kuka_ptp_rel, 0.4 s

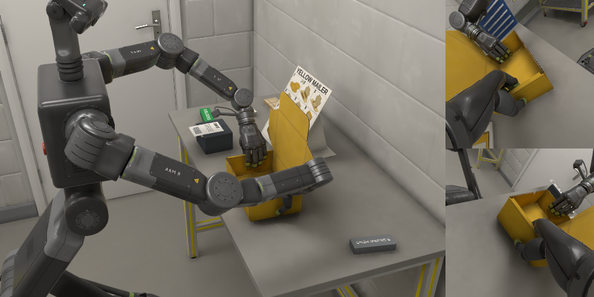R joints 60 17 -45 40 83 -94 -100, 534 -154 821, -3 2 -100, -39 92 3, 2, tips 23 54 116, 21 76 127, 2 65 126, -15 58 126, -30 93 108. L joints 91 27 -125 67 -26 44 93, 523 110 841, 0 -4 -100, 1 100 -4, 4, tips 17 -38 122, 23 -56 124, 5 -57 124, -12 -59 120, -27 -59 109. Torso joints 324. Base. Camera 23 -1304 1802, 24 82 -51, 96 -29 -3

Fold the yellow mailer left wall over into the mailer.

R: PTP_REL {A1 -0.32, A2 0.52, A3 0.18, A4 0.73, A5 0.19, A6 -0.10, A7 0.03}
R: GRIP(0.0)
L: PTP_REL {A1 0.40, A2 -0.13, A3 -0.28, A4 0.68, A5 -0.21, A6 -0.56, A7 0.57}
L: GRIP(0.0)
SET_base({forward 27.4, left 53.3, turn_left -0.03})
